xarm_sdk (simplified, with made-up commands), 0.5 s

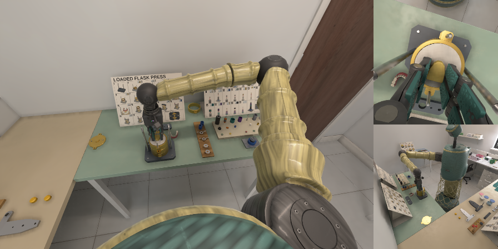R 609 -194 904, -1 -1 -100, 43 90 -1, 28. Base. Head -33 44. Camera 119 -46 1448, 60 -40 -70, -55 -83 0
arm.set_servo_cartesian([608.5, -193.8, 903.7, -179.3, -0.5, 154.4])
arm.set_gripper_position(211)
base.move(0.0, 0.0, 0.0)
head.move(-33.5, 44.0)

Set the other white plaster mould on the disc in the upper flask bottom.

arm.set_servo_cartesian([608.4, -194.4, 902.5, -179.5, -0.4, 154.4])
arm.set_gripper_position(325)
head.move(-33.3, 44.0)
